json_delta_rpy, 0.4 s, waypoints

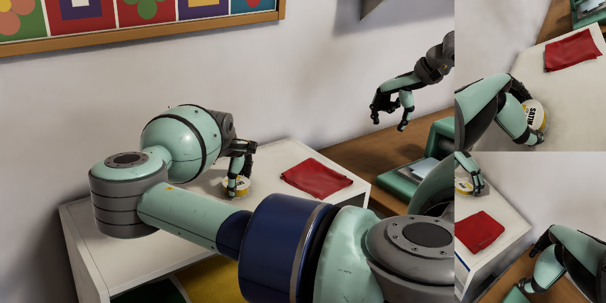R 529 -332 129, -1 0 -100, 96 29 -1, 28, tips 15 17 124, 15 76 126, 6 44 74, -10 41 66. L 629 28 21, 0 0 -100, -58 81 0, 57, tips 15 -10 124, 21 -81 125, 4 -83 125, -13 -77 121. Camera -82 498 566, 75 -46 -48, -52 -85 0

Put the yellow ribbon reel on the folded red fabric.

{"right": {"position": {"x": 0.1, "y": 0.3, "z": -0.2}, "thumb": {"thumb_x": 0.0, "thumb_y": 0.1, "thumb_z": 0.0}, "index": {"index_x": -0.1, "index_y": -0.2, "index_z": 0.0}, "middle": {"middle_x": -0.1, "middle_y": -0.5, "middle_z": 0.1}, "ring": {"ring_x": 0.0, "ring_y": -0.4, "ring_z": -0.3}}, "left": {"position": {"x": -1.9, "y": -6.7, "z": 27.0}, "grip": 0.44, "thumb": {"thumb_x": 0.0, "thumb_y": -11.9, "thumb_z": -0.8}, "index": {"index_x": -0.4, "index_y": 8.4, "index_z": -0.7}, "middle": {"middle_x": 0.2, "middle_y": 4.1, "middle_z": -0.6}, "ring": {"ring_x": 0.1, "ring_y": 1.1, "ring_z": -0.2}}}
